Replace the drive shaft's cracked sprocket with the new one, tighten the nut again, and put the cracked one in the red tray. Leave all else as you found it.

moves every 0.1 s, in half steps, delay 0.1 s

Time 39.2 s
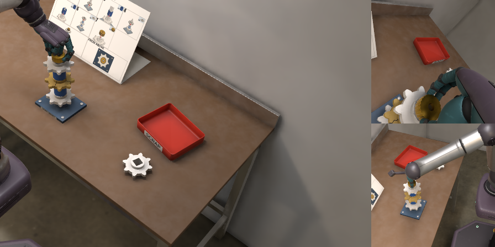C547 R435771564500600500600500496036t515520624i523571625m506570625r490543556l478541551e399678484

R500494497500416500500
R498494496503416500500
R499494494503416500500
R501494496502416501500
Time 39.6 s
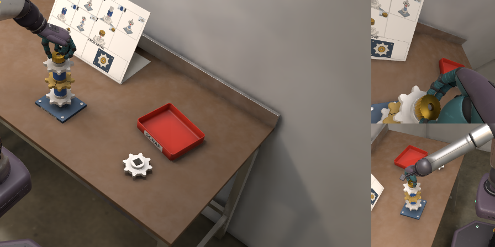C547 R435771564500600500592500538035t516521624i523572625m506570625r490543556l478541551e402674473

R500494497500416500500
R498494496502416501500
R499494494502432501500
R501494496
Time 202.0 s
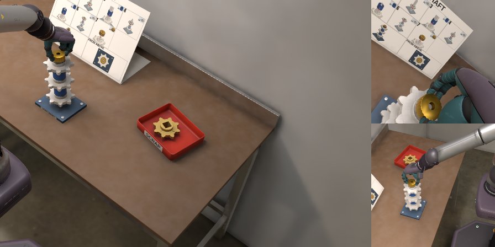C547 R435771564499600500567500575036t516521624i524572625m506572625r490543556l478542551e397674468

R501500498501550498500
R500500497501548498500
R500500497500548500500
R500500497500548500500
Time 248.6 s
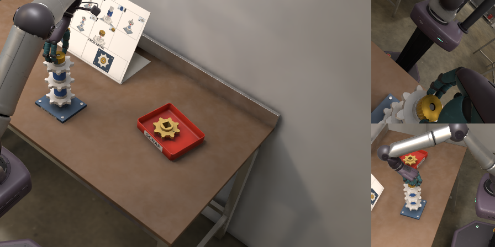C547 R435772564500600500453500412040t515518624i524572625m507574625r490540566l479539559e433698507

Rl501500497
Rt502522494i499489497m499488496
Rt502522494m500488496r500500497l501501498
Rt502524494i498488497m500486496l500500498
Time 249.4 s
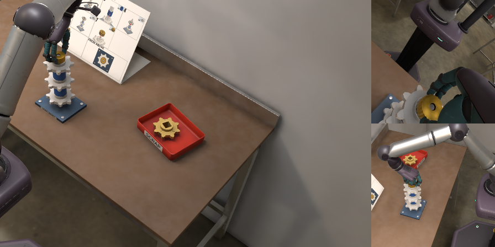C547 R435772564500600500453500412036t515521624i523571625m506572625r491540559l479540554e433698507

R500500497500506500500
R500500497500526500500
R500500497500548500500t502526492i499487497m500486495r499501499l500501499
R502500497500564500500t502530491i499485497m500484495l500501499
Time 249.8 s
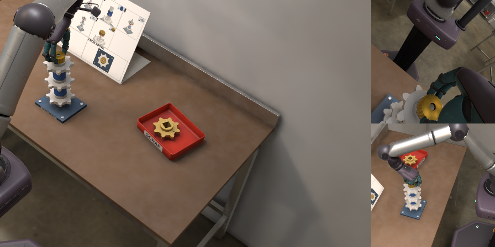C547 R435772564501600500440500420036t515521624i524571625m506572625r490542557l478541552e433697506

R502500497500570500500t501526493i499487497m500486496r499501499l500501499
R502500497502570501500t501524494i498488497m499487496r500501499
R501500498502570501500t503526493i498487497m499485495
R501500498502570501500t504530491i498486496m499483494
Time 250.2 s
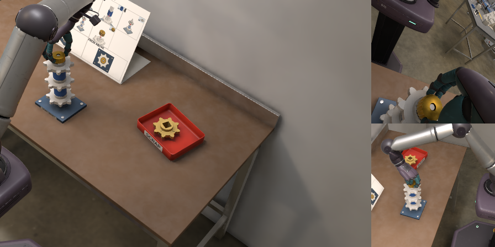C547 R435772564500600500416500446036t514521624i524571625m506573626r490542556l478542551e435694501

R501500498500572500500t504533489i498484495m499482493e494472465
R501498498500572500500
R501498498500572500500t504533489
R501498498502570501500
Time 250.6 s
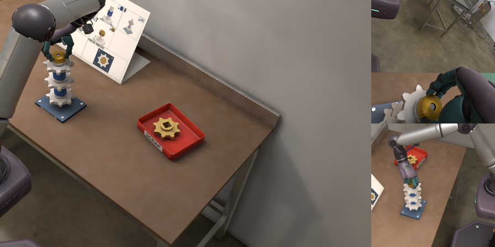C547 R434772564500600499401500484035t515522624i525571625m506572625r490543556l478542551e434690495

R501498498502570501500
R501498498501570498500
R501500498501570498500i497484496
R501500498500570500500t503531490m499483494
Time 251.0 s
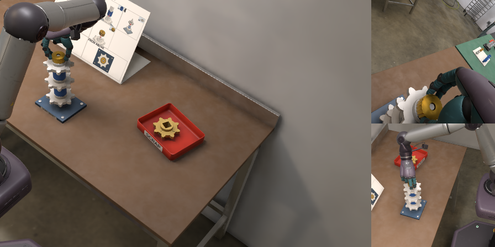C547 R434772564500600499403500525035t515522624i525571625m506572625r490543556l478542551e431684487

R502500497502570501500t503533489m499482494
R501500498502570501500
R501500498501570498500
R501500498501570498500i498483495
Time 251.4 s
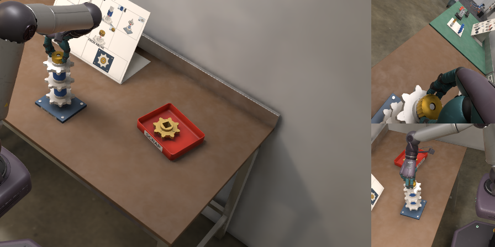C547 R434772564500600500424500565035t516522624i524571625m505572625r490543556l478542551e426680480

R502500497501570498500
R502500497500572500500
R502500497500572500500
R502500497500570500500
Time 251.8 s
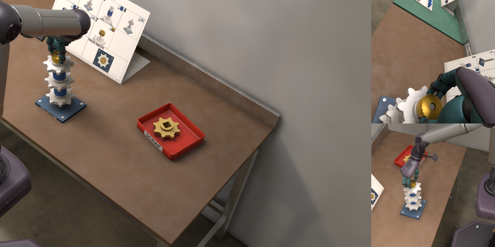C547 R434772564499600499456500590035t516522624i524571625m505572625r490543556l478542551e419676473

R502500497501562498500
R502500497501542498500
hold
Rt501533489
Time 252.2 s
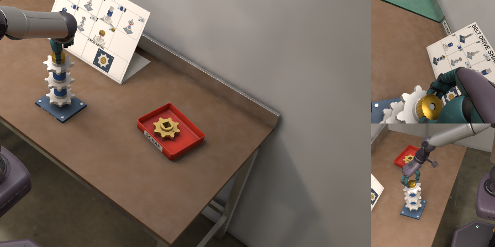C547 R434772564500600500479500598035t516522624i524571625m505572625r490543556l478542551e414674469

R504500495500502500500
hold
hold
R502500497500508500500
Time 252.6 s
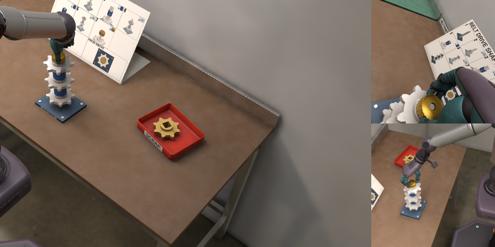C547 R434772564500600500480500598035t516522624i524571625m505572625r490543556l478542551e413674469

R502500497500518500500
R502500497500528500500
R502500497500532500500
R502500497500534500500
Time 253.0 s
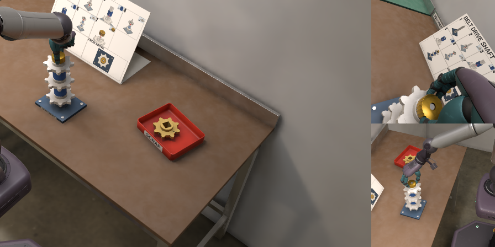C547 R434772564499600500495500600035t516522624i524571625m505572625r490543556l478542551e411674468

R504500498501534498500
R504500498498534499500
R502500497498534499500
R502500497498536499500t500533489
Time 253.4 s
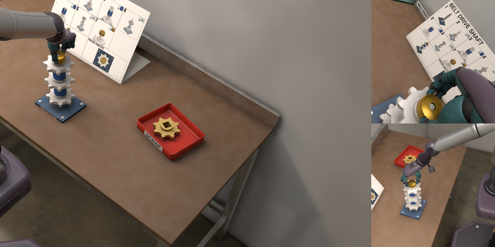C547 R434772564499600500515500599035t516522624i524571625m506572625r490543556l478542551e408673467

R502500497500536500500
R502500497500536500500
R502500497500534500500
R502500497498534499500
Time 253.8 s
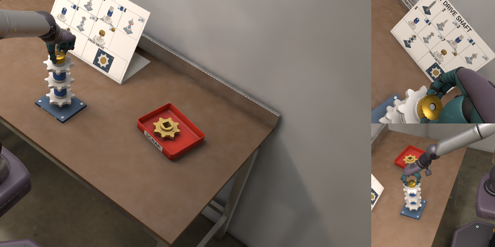C547 R434772565499600500535500594035t514522624i524571625m506572626r490543556l478542551e405673466

R502498497498536499500
R504498495498536499500
R504498495500536497500
R504498495500528497500
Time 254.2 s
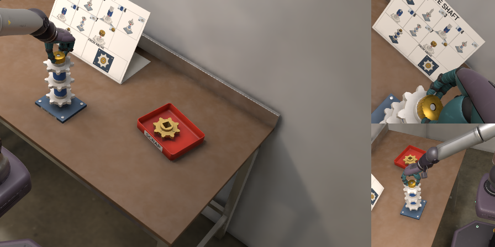C547 R434772565499600500551500586035t513522624i524571625m506572626r490543556l478542551e401673467

Rt504533489m500481493
hold
hold
hold
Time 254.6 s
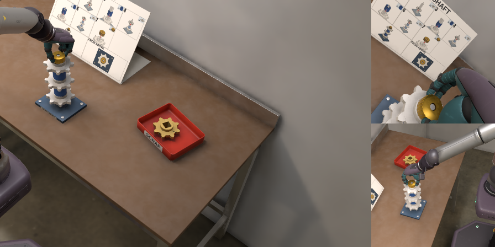C547 R434772565500600500557500582035t513522624i524570625m507572626r490543556l478542551e400673468

R504498495500510500500
R504500495500518500500
R505500494500524500500
R505500494498526499500t505533489
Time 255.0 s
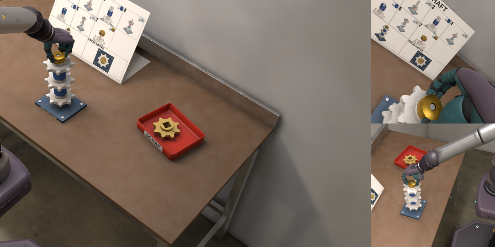C547 R434772565500600501564499577035t513522624i524570625m507572626r490543556l478542551e399673468

R505498494498528499500
R505498494498528499500e478506513
R505498494498528499500e476506515
R505500494500528500500
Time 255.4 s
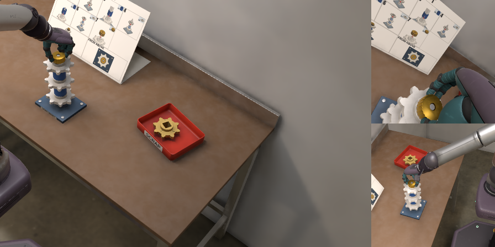C547 R434772565500600501575500566035t514522624i524570625m507572626r490543556l478542551e396674470

R505498494500528500500
R503498492498526499500t506533489
R502498494498520499500
hold
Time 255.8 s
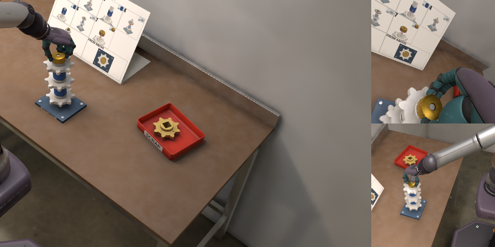C547 R434772565500600501582500557035t514521624i525570625m507572626r490543556l478542551e393675472

hold
hold
hold
R502498494497510500500
R502498494497518500500
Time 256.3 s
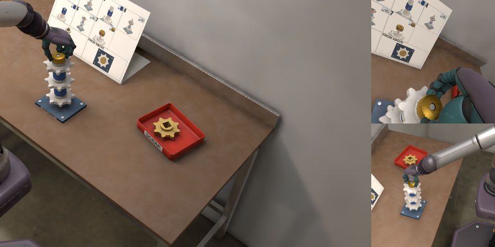C547 R434772565500600501584500554035t514522624i525570625m507572626r490543556l478542551e393675473

R502498494498524499500
R502498494500528500500
R502500494500528500500t508534489i497484496
R500500493500528500500
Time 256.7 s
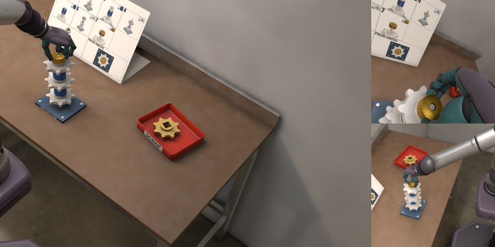C547 R434772565500600501590500544035t513522624i525570625m507573626r490543556l478542551e390676475

R500500493497528500500
R502500494497530500500
R502500494497530500500
R500500493498528499500t510534488
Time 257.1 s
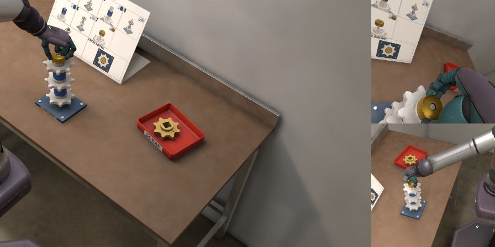C547 R434772565500600501595500530035t512521624i524570625m507573626r490543556l478542551e388677479

R502500491498520499500
hold
hold
Rt512534488
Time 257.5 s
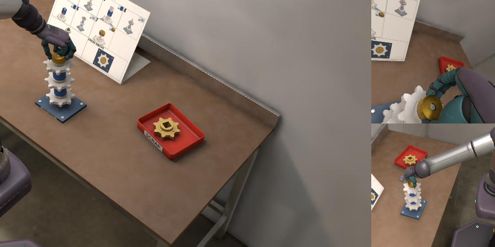C547 R435772565500600501598499522035t512521624i525570625m507573626r490543556l478542551e387678480

hold
hold
R502500491499510502500
R502500491499518502500
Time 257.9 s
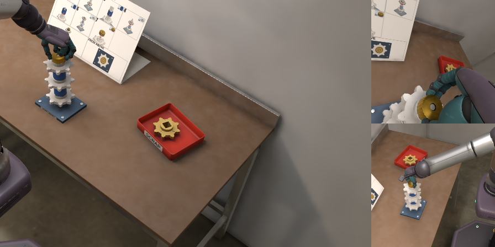C547 R435772565500600501598500521035t513522624i525570625m507573626r490543556l478542551e387678480

R502500491497522500500t513534487i496484495m498480492
R500500493497524500500
R499500492497524500500
R500500490497524500500
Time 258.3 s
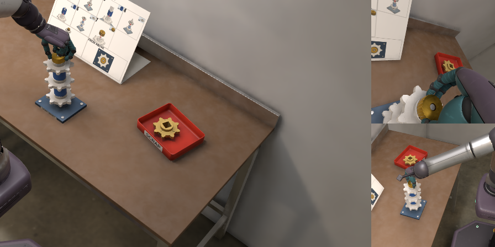C547 R435772565500600501599500510035t513521624i524570625m507573626r490543556l478542551e385680483

hold
hold
Rt514535487
hold
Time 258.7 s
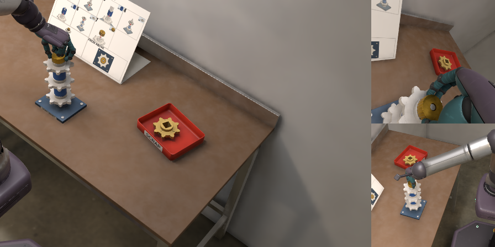C547 R435772565500600501600500505035t513521624i524570625m506573626r490543556l478542551e384680484

hold
Rt508518496i498492498m500490497
Rt499500500i500499500m501500500
Rt500498500i500502500m500502500
Rt500496500i499504500m500504500
R499500494t501490500i499509500m500510500r500499502l500499501
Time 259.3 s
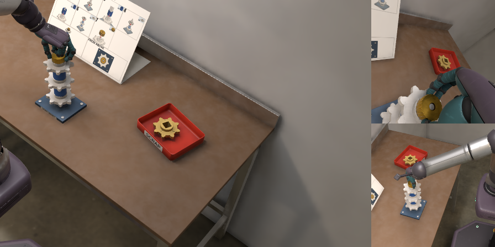C547 R435772564500600500600500503041t513519624i525574625m506575626r490543556l478542551e384680484

R500500497500502500500t501486500i499514500m500510500r500497503l501498505
Rt502492500i500510500r500498506l500499503
Ri500504500r500499504l501498504
R500498497t501501500i500499500l501498503
